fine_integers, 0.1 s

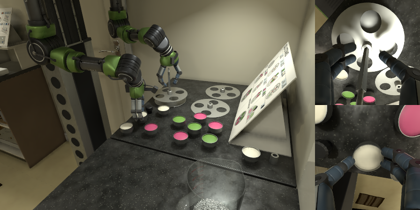R 352 -125 906, 0 0 -100, 30 -95 0, 44, tips 0 -31 145, 12 31 146, -12 29 147. L 388 112 955, -3 -4 -100, 70 71 -5, 39, tips 0 29 146, 12 -27 146, -12 -27 146. Base. Camera 771 -762 1353, -41 78 -48, 90 43 -7
35167,-12548,90648,31029,4814,17,4390,0,-3069,14500,1151,3127,14640,-1152,2936,14676,38765,11188,95522,-11798,-28951,754,3930,0,2896,14556,1151,-2745,14643,-1151,-2743,14627,0,0,0

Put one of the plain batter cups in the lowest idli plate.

35217,-12465,93259,31023,4815,-4,2880,0,-1017,13967,1152,1283,14165,-1151,1080,14175,37108,12890,96494,-11791,-28963,755,3973,0,2924,14561,1152,-2776,14647,-1151,-2737,14632,14,6,2
